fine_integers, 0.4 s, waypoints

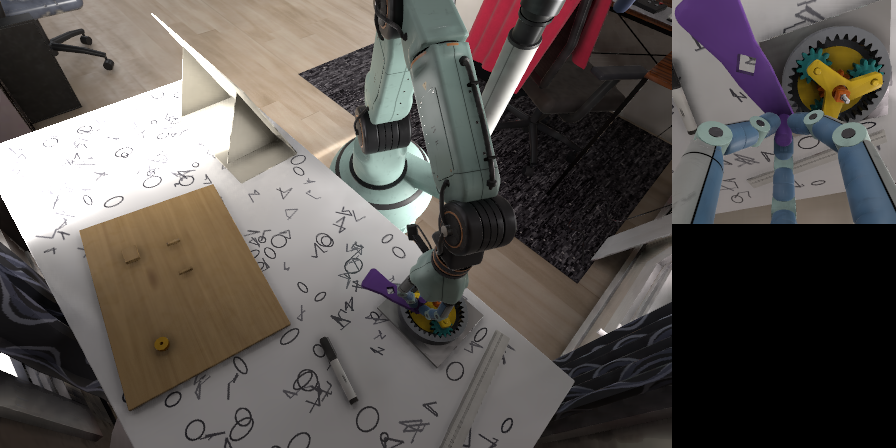R 326 280 128, 0 -1 -100, -47 88 -1, 7, tips 0 -12 146, 10 6 146, -10 5 146. Base. Camera 686 252 753, -54 -26 -80, -54 84 9
32580,27981,12828,7613,-30471,162,737,0,-1223,14584,1034,612,14584,-954,508,14614,0,0,0

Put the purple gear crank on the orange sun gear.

27581,35213,12719,8713,-30173,-28,1150,0,792,13359,-1398,-816,12701,1423,-1000,12716,-11,-4,0
